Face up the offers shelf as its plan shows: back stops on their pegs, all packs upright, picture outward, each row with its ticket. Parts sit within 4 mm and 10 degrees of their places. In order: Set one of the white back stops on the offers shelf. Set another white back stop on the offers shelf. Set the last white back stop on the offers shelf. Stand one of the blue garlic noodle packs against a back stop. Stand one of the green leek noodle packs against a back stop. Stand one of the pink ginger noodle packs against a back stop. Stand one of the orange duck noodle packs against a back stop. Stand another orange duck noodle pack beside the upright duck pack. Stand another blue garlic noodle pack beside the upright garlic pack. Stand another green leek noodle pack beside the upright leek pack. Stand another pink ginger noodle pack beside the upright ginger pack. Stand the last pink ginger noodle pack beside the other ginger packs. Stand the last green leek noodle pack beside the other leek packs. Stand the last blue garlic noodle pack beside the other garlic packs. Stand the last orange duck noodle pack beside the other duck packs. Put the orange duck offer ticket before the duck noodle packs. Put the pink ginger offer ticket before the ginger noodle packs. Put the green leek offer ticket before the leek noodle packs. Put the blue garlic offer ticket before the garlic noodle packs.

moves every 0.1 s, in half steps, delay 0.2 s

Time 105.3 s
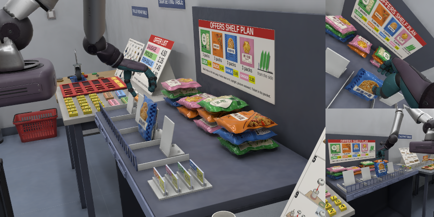C517 R476588591516599503594484529045t515517625i521577625m504577625r487578621l472580609e456463542

Re496492491
R498496496
hold
hold
hold
R510498498498484505500t500492500i500508500m500508500r500507500l500507500
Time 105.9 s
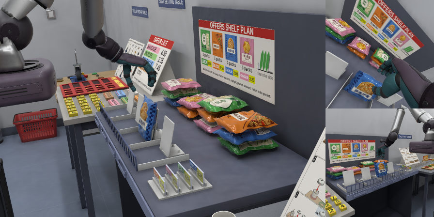C517 R476586590516599503594484529045t515517625i521577625m504577625r487578621l472580609e454461540

R522498499496466511500
R535496499493446514500i500506500
R541498499492434517500
R543498498489428518500
R543498498486426517500
R543498498484426514500
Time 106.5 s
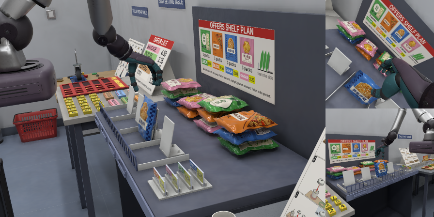C517 R481586591506600502582493557060t515509625i521584625m504584625r487584621l472587609e453458530

R541498499484426512500
R541498499483426510500
R541498499481426511500
R540500501479426507500
R540500501478426506500
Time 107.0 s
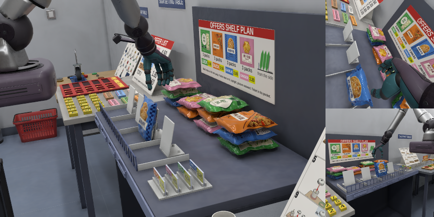C517 R490586591498600491540509591060t515509625i521584625m504584625r487584621l472587609e456460526

R537500503479428503500e528534531
R536500501478428501500e528534536
R536500501479428497500
R535502499478426495500
R536502501479426492500
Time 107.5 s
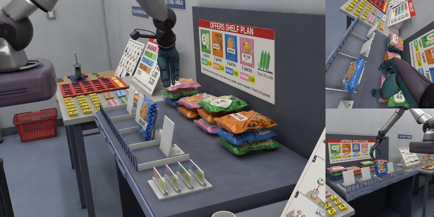C517 R499586591504597475487525596060t515509625i521584625m504584625r487584621l472587609e462467532

R535502499480426490500
R535502499482428489500
R533502500483428486500
R535502499484428485500
R532502498485426483500
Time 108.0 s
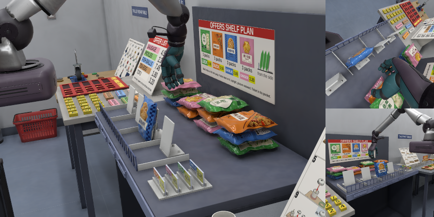C517 R507587591526592469443540571060t515509625i521584625m504584625r487584621l472587609e466474539

R533502496487426482500
R533504496488426479500
R535506495492428477500
R536506492494428478500
R535506490497428479500
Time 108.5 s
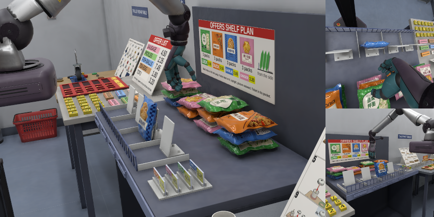C517 R516587592552584482421555529060t515509625i521584625m504584625r487584621l472587609e466476543

R535506490499430478500
R532508492500438480500
R526510495501448484500
R519510493503462488500
R513510494503474492500
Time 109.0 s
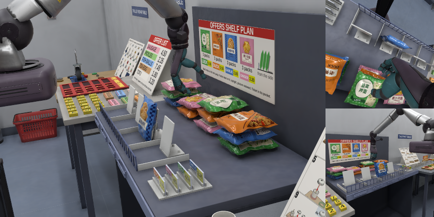C517 R524589592566574511427567488060t515509625i521584625m504584625r487584621l472587609e467476540

R506506495502484495500
hold
hold
hold
R504524500
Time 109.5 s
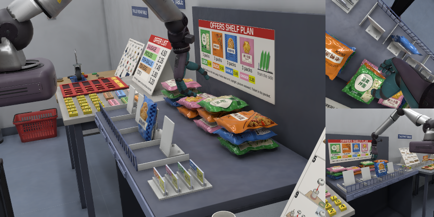C517 R526591592567571522433571478060t515509625i521584625m504584625r487584621l472587609e468477538

R508552503
R513574505
R516576506499500498500
R525560506
R535540510
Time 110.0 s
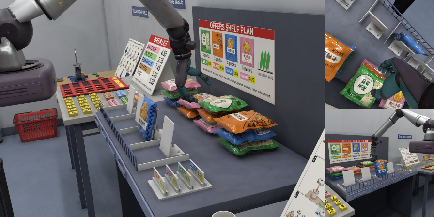C517 R528599592567571522433570478060t515509625i521584625m504584625r487584621l472587609e472484541

R548520513
R551506516502500499500
R548498513502500495500
R540494510504500489500
R528492507505500487500
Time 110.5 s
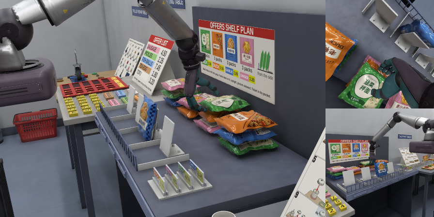C517 R537606595567570522433571478060t515509625i521584625m504584625r487584621l472587609e476494543

R520492506505500487500
R512492503504500489500
hold
hold
Rr500500501
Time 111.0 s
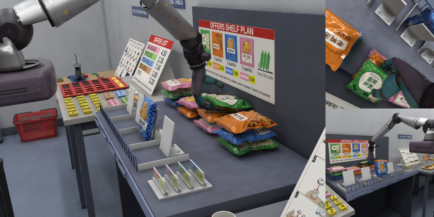C517 R543605597573564524439577480061t515509625i521585625m504585625r487585621l472587609e475494545

hold
hold
Rt500505500i500495500m500495500r500495500l500495500
hold
Ri500495500m500495500r500495499l500495500
Rt500504500i500495500m500495500r500495500l500501500
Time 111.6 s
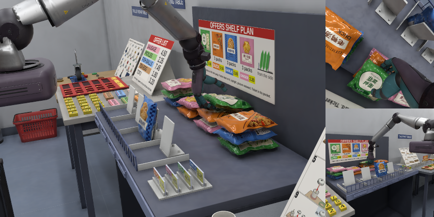C517 R543605597573564524439577480054t515512625i521581625m504581625r487582622l473583609e475494545

Rt500504500i500495500m500495500r500495500l500501500
Rt500504500i500495500m500495500r500495500
Rt500504500i500495500m500495500r500495500
Rt500504500i500495500m500495500r500495500
Rt500504500i500495500m500495500r500495500
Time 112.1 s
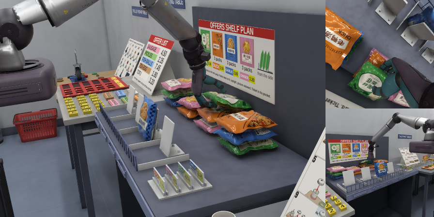C517 R543605597573564524439577480042t515517625i521575625m504575625r487575622l473583609e475494545

Rt500504500i500495500m500495500r500495500
Rt500505500i500495500m500495500r500494500
Rt500505500i500497500m500495500r500494500
Rt500512497i500494498m500498499r500498499l500499500
Rt502525493i500489497m500496498r500496499
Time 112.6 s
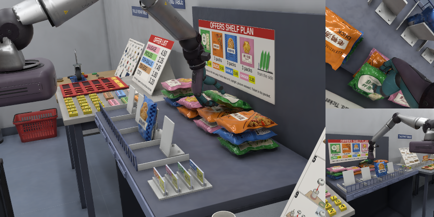C517 R543605597573564524439577480033t515521625i521569626m504569626r487568622l472583609e475493545

R494484496498500505500t503535487i500484495m500493497r500495498l500498500
R481462493494500516500t503533488l500498500
R470436487493500528500t503533488i499481494m501490497
R463418486490500535500t502532488l500498500
R458408484489500538500r501495499l500498500
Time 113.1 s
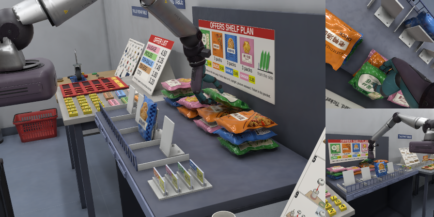C517 R540600597568570522434572478029t517524624i521569625m504569625r487568622l472581609e475491543

R453404484487500539500l500498500
R447400480488500536500
R441398477490500531500t500532488l500498500
R439402478492500526500
R439414478495500518500
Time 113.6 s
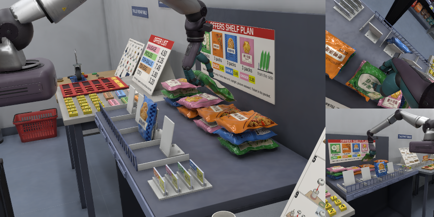C517 R530581593548587516418550473029t517524624i520569625m504568625r488568622l472578609e472484539

R448432482497500512500l500498500
R460450485497500508500
R475468489
Rl500498500
hold
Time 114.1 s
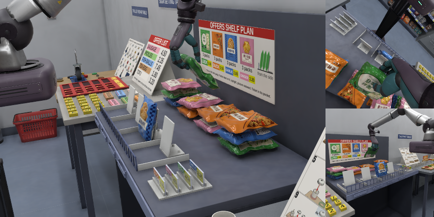C517 R520568590539591514414541471029t517524624i520569625m504568625r488568622l472576609e468475535

R497496497
Rt500532488l500498500
hold
R496498500500504500500
R484496514499518503500t499532488l501498500
R472494530498534505500
R457494546500552509500
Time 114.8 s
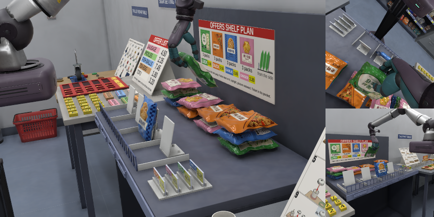C517 R519567590539591513413541472029t517524624i520569625m504568625r488568622l472573609e467474535

R449492557501562511500
R445492563501568513500l500499500
R446492565501572513500
R446494565504572514500
R446496565506572513500
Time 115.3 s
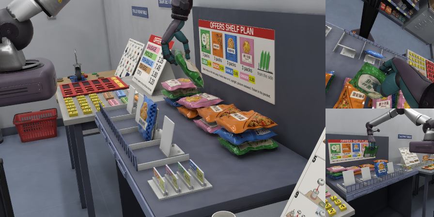C517 R510566600534594497406534508029t516524624i520569625m504568625r488568622l473571609e466475541

R443494564508572512500l500499500
R444494561508572512500
R444494561510572511500
R444496561510572511500
R444496561510572508500
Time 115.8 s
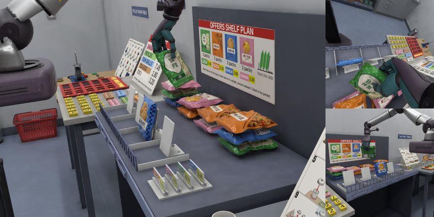C517 R498566614521597486422525557029t516524624i520569625m504568625r488568622l473570609e463472544

R444498561512572508500l500498500
R444498561514572507500
R444498561513572505500
R446498560514572502500
R446500560514572502500
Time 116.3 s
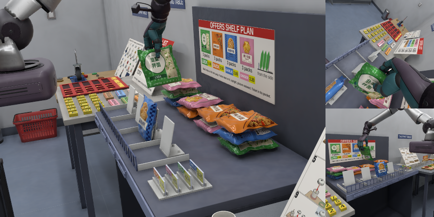C517 R486566628507599486460515591029t516524624i520569625m504568625r488568622l473569609e457465546

R444502561515572500500
R444504559515572500500
R442506560514572498500
R441508558514572496500
R444508555513566494500
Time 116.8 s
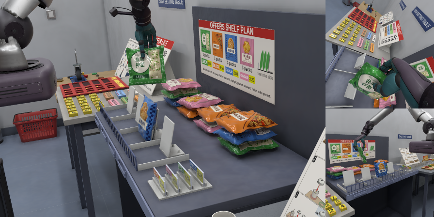C517 R474567641500600494512505599029t516524624i520569625m504568625r488568622l473568609e442458556

R448506550510560493500e348498601
R456506547510556493500e339514599
R457508544507554492500e328532599
R457510544507554492500e317552595
R452516549508558490500e301584594
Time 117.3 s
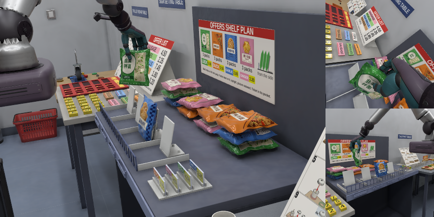C517 R464570653502600502556497583029t516524624i520569625m504568625r488568622l473568609e412457576

R446524556508564488500
R444538559507564486500
R445556556507560486500
R458570542503544488500
R475578522503526492500
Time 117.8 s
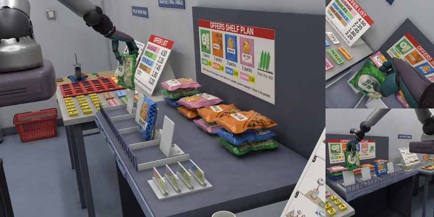C517 R454576664509599505585489551029t516524624i520568625m504568625r488568622l473568609e372481594

R490568507500512496500
R499552498
R498532496
hold
hold
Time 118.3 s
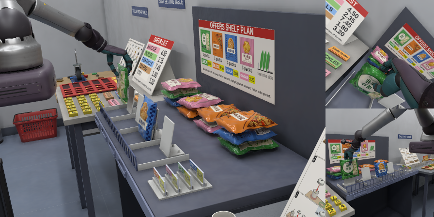C517 R450590669515599504592485536029t516524624i520568625m504568625r488568622l473568609e364499599

R499498498
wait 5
R502496499
hold
hold
hold
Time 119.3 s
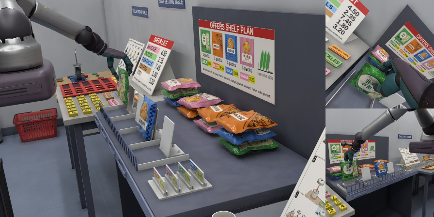C517 R450591669515599504592485537029t516524624i520568625m504568625r488568622l473568609e364500599

R498500496
R498514496501500502500
R498532496501502506500i500482495m500491497r501494498l501498500
R500548496
R501554497
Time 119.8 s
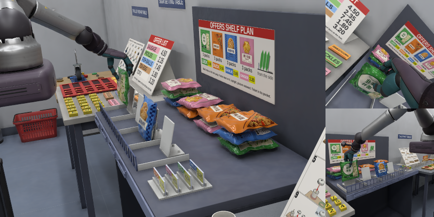C517 R450593669513599504592486536029t516524624i521568625m504568625r488568622l473568609e365500600

R499552498
R499542498
R498530496
R500518496
hold
